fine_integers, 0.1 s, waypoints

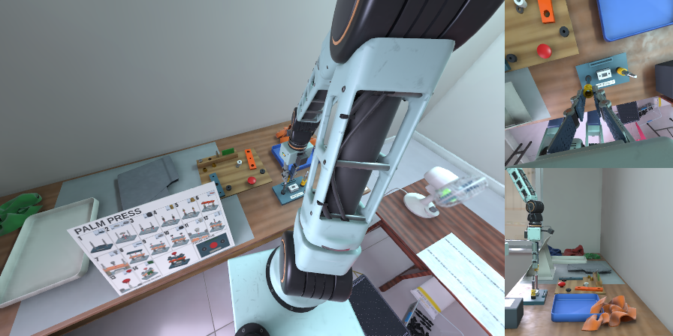R 372 -118 164, 0 0 -100, 19 -98 0, 19. Base. Camera -6 119 736, 62 -13 -78, -21 -98 0
37188,-11807,16448,31259,3045,-7,1926,0,0,0

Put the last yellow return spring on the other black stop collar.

37183,-11803,15163,31257,3046,-2,0,46,0,-1
